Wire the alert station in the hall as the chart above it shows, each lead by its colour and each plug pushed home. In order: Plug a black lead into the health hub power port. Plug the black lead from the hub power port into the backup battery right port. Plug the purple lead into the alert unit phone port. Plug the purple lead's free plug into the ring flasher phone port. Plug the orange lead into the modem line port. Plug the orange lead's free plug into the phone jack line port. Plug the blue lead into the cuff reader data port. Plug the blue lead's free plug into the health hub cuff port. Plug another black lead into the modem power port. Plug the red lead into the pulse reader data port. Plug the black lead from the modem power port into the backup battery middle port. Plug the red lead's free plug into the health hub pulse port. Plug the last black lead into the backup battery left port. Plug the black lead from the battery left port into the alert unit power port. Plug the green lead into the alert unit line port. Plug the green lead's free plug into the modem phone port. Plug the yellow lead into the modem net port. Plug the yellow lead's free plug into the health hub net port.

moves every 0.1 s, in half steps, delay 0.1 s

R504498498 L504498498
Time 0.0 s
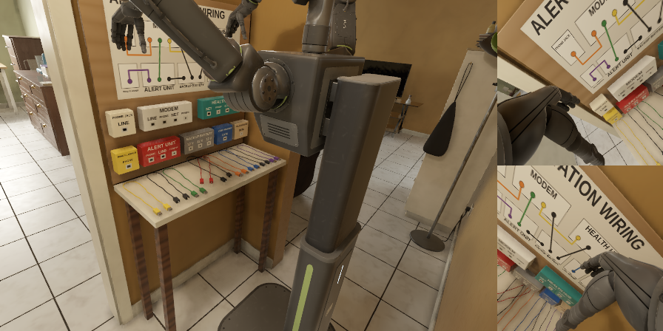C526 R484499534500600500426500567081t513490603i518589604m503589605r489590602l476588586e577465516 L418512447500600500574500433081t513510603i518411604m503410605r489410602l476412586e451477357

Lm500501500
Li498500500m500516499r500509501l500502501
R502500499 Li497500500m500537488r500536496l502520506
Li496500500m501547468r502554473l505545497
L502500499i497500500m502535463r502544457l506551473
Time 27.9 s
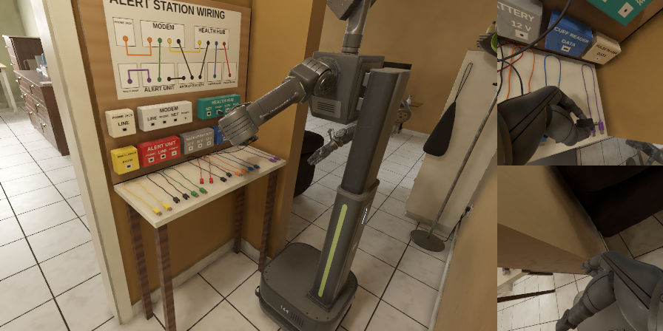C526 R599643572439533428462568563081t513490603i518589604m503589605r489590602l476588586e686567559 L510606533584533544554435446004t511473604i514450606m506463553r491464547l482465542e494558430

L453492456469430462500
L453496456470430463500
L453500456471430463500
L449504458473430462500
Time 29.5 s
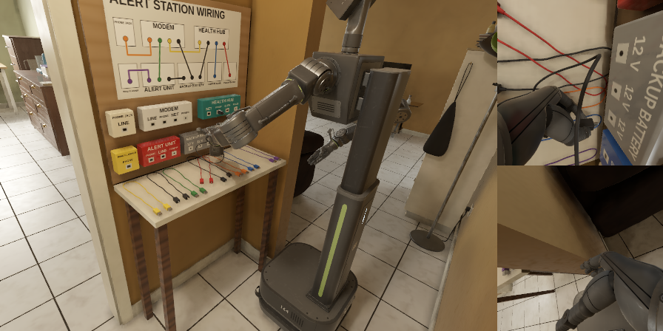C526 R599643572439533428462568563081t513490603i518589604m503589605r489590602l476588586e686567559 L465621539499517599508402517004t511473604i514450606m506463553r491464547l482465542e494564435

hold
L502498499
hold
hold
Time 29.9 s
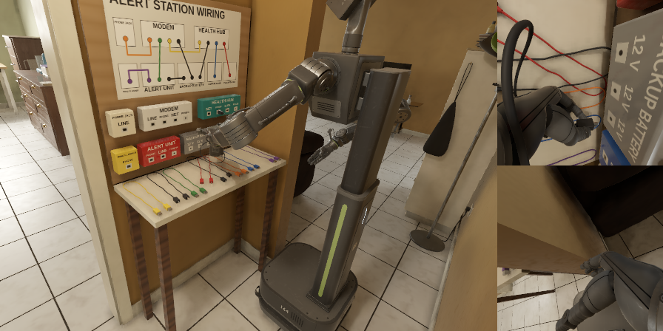C526 R599643572439533428462568563081t513490603i518589604m503589605r489590602l476588586e686567559 L465621539499517599508402517004t511473604i514450606m506463553r491464547l482465542e494564436

hold
L491498509495490494500
L482496517488482488500
L479494521488484488500
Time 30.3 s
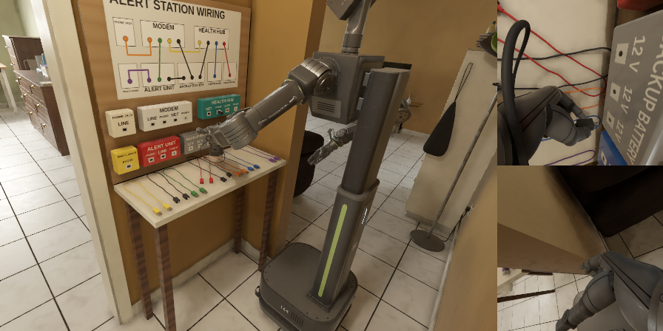C526 R599643572439533428462568563081t513490603i518589604m503589605r489590602l476588586e686567559 L463621540496519598505402519004t511473604i514450606m506463553r491464547l482465542e494565436

L485496516
L493498508
hold
hold
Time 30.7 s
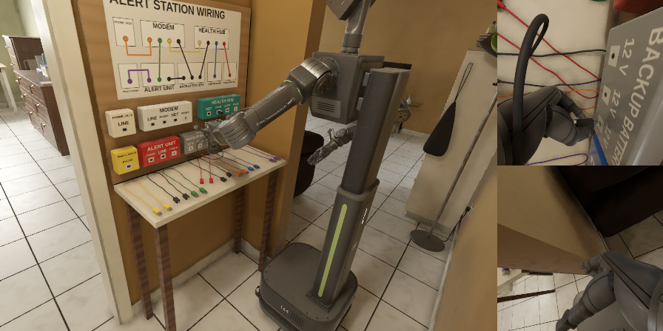C526 R599643573439533428462568563081t513490603i518589604m503589605r489590602l476588586e686567559 L460621542492523597500403523004t511473604i514450606m506463553r491464547l482465542e493566440

hold
hold
L500500500
L499500503
L497500504
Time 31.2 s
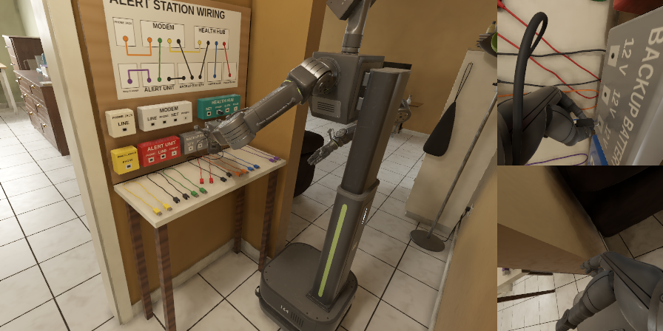C526 R599643572439533428462568563081t513490603i518589604m503589605r489590602l476588586e686567559 L460621543492523597500403523004t511473604i514450606m506463553r491464547l482465542e493566440

L495498504
L494498505499498498500
L494496505496498495500
hold
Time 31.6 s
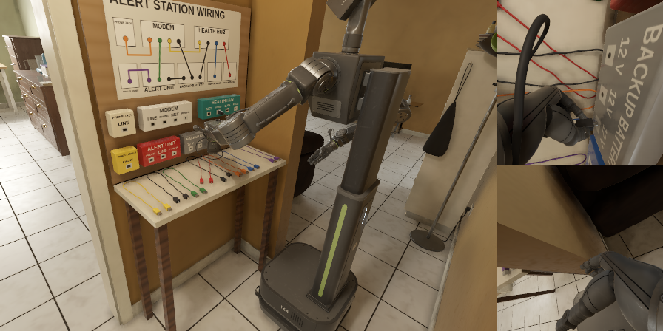C526 R599643572439533428462568563081t513490603i518589604m503589605r489590602l476588586e686567559 L460621543491523597499403523004t510473604i514450606m506463553r491464547l482465542e493567441

hold
hold
L494498507496500495500
L490496511491502491500t505480493i503521491
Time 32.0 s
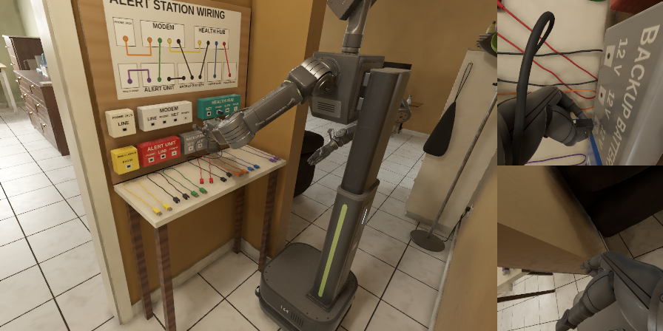C526 R599643572439533428462568563081t513490603i518589604m503589605r489590602l476588586e686567559 L459621543492525596497403525004t510473604i514450606m506463553r491464547l482465542e493567442

L489496514490502489500t505479493i503522490
L489496514490502489500t506479492
L489496514494502492500i504523490
L489496514495502494500t508480493
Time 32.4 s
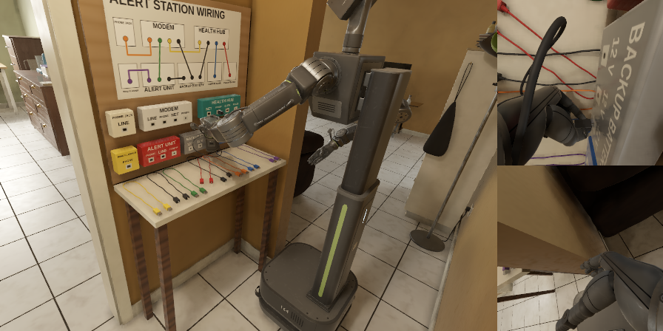C526 R599643572439533428462568563081t513490603i518589604m503589605r489590602l476588586e686567559 L458621544495531595491405531003t507472603i513450606m506463553r491464547l482465542e491566446

hold
hold
hold
hold
hold
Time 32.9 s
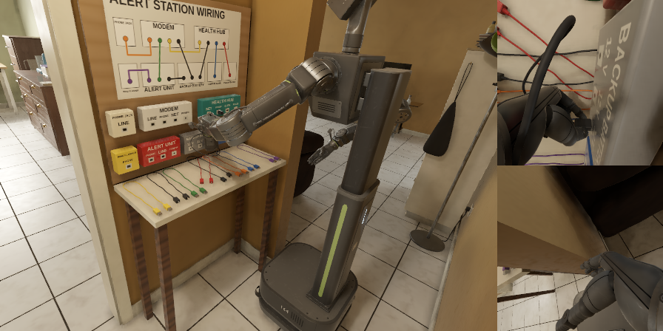C526 R599643572439533428462568563081t513490603i518589604m503589605r489590602l476588586e686567559 L457620545496533594489406533002t507471603i515450606m506463553r491464547l482465542e490566448

L501498506t508484494i502520491
L504498503t503493498i500509497
L504498503t499500500i499500500
Lt499501500i499499500
L504498500t500502500i500499500
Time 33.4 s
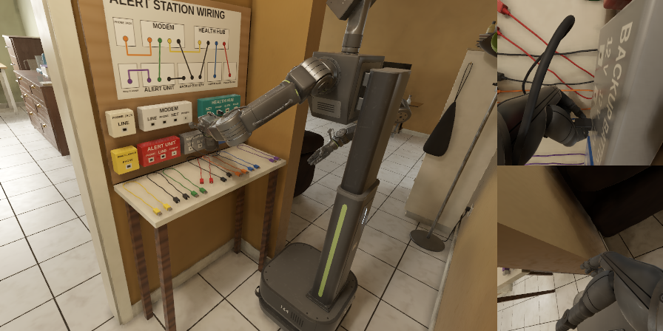C526 R599643572439533428462568563081t513490603i518589604m503589605r489590602l476588586e686567559 L457620545496533594489406533004t507472604i514448606m506463553r491464547l482465542e490566447

L504496494t500502500i500499500
L504492485t500505500i500496499
L502490477t503508501i500491499m500501504r500500501l500501501
L504488467t504506501i499491498m500501506r500502505l500501503
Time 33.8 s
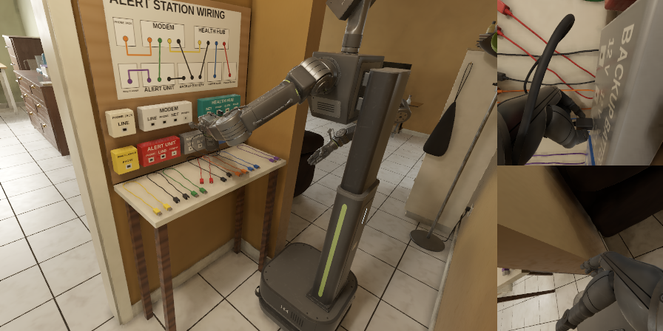C526 R599643573439533428462568563081t513490603i518589604m503589605r489590602l476588586e686567559 L458620544496533594489406532010t507476604i514445606m506463553r491464547l482465542e490566446

L505486458t504503500i499496499m500500507r500501504l501502506
L507484448t503501500i499500500m500500505r501502504
L508484441i500502500m500500504r500501504l500500502
L510484431i500502500r500501504l500500501
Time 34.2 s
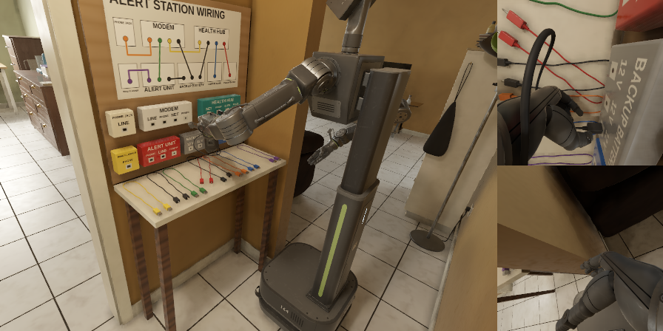C526 R599643572439533428462568563081t513490603i518589604m503589605r489590602l476588586e686567559 L459617536496533594490406532017t512480604i513439605m506464561r492466552l482467548e491562439

L514486425r500500503l500500501
L515486424
L515484429l500500501
L518484439
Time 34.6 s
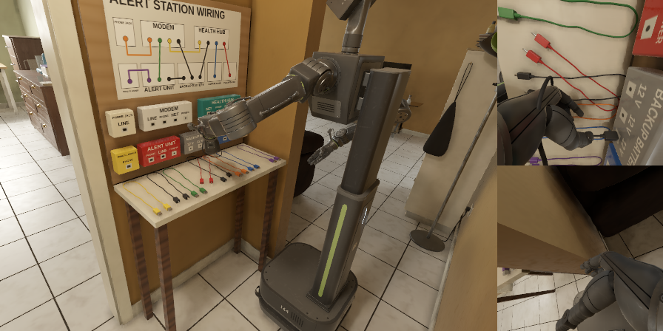C526 R599643572439533428462568563081t513490603i518589604m503589605r489590602l476588586e686567559 L461615523496533594490406532016t512481604i513440605m506464562r492467555l482467549e493554428

L520484449
L514488469t501496500i500503500
Lt501490498i501509498m500500498r500500498l501500499
L503498496t501485497i501514497m500500497l501500498
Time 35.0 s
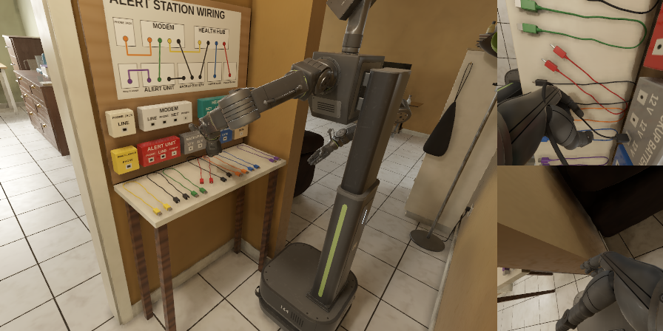C526 R599643572439533428462568563081t513490603i518589604m503589605r489590602l476588586e686567559 L464612515496533594490406532014t513479604i513442605m506464562r492466555l482467549e494544421

Lt501491498i501508498r500500497
Lt500497500i500502500m500500497l500500498
L503498501500502500500t499503501i499497501m500500497r500500498l500500498
L512496507499508498500t499504502i499496502r500500498
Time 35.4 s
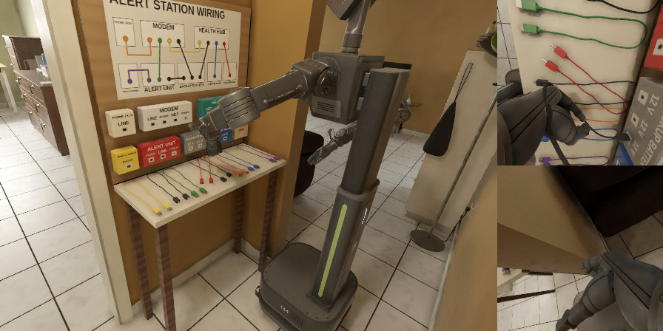C526 R599643572439533428462568563081t513490603i518589604m503589605r489590602l476588586e686567559 L464612514496533594489406533000t513469602i514451603m506464558r492467552l482467547e495544421

L523494516496516497500r500499499
L536492525496524495500m500500501
L543490531496530495500r500499501l500500501
L548488533495534494500m500500502l500500502e490520525
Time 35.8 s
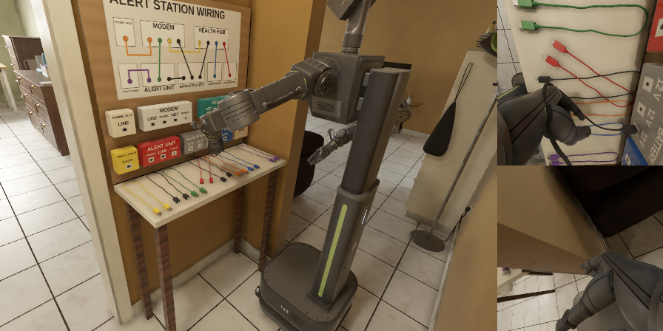C526 R599643572439533428462568563081t513490603i518589604m503589605r489590602l476588586e686567559 L469611518507535593491407536004t512472604i513448605m506464557r492466551l482467546e494546422

L553490533495536494500r500500502
L558492530493538494500m500500502
L561496527492540493500t500505500i499497500r500500502l500500501
L564498519494540492500t500509500i499493500m499500502l500500501
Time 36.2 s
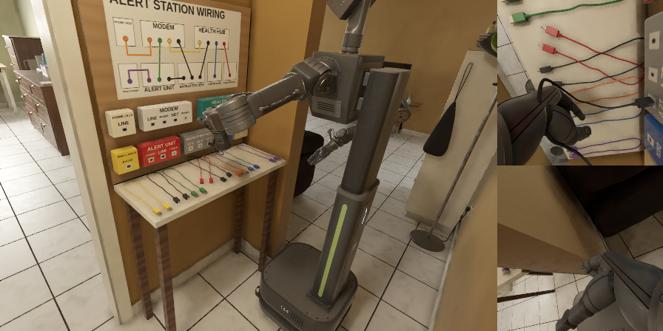C526 R599643572439533428462568563081t513490603i518589604m503589605r489590602l476588586e685567559 L479610523529538588496409541004t512473604i513448605m506464559r492466553l482467548e492550427

L489500494503492501500r500500502l500500501
L465500487504476505500m500500502l500500501
hold
L496498495l501501501
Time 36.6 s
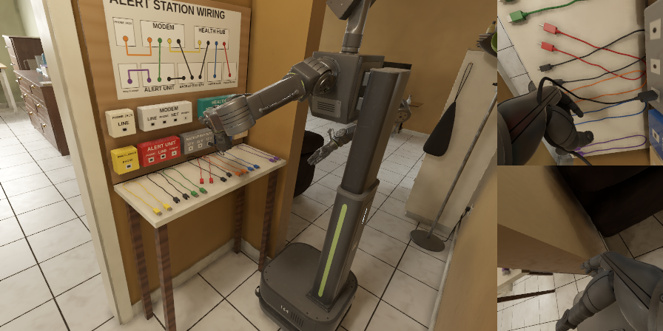C526 R599643572439533428462568563081t513490603i518589604m503589605r489590602l476588586e685567559 L479610523530538588496409541016t512481604i512441605m505464562r492466555l482467549e492551428

hold
L503498501t500498500
L513500505500506500500t500495500i500503500
L527502510497510499500
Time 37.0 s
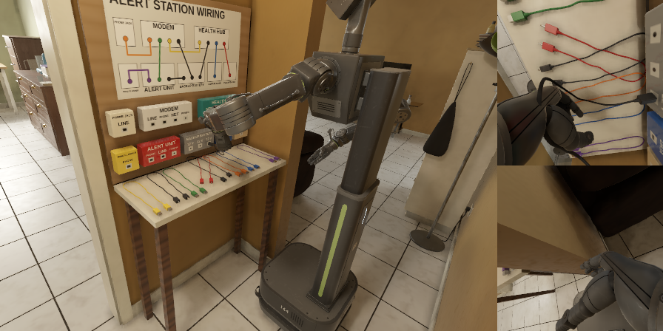C526 R599643572439533428462568563081t513490603i518589604m503589605r489590602l476588586e685567559 L479610523529538588496409540016t512480604i512441605m506464562r492466555l483468550e492550427

L543502515496516497500t500496500i500503500
L551502520496518495500t500497500i500503500
L559504523496522495500i500503500
L563504526496524495500t500500501
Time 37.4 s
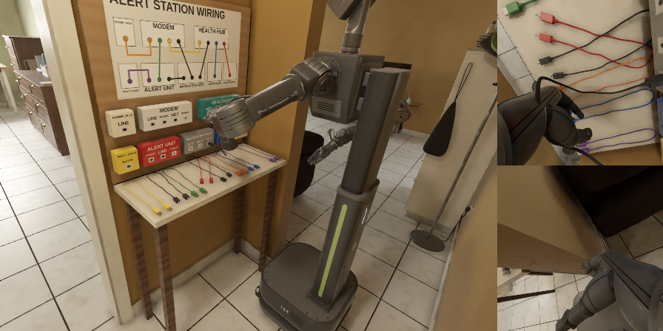C526 R599643572439533428462568563081t513490603i518589604m503589605r489590602l476588586e685567559 L487611526538539584498410543009t513475604i512444605m506464562r492466555l483468550e492553430

L566504527496524495500t501496499i501504499
L568504528496524495500t500499500i500500501
L566504527496524495500t500496499i500503500
L566504527496524495500t501489497i502510497m500500498r500500498l500499499
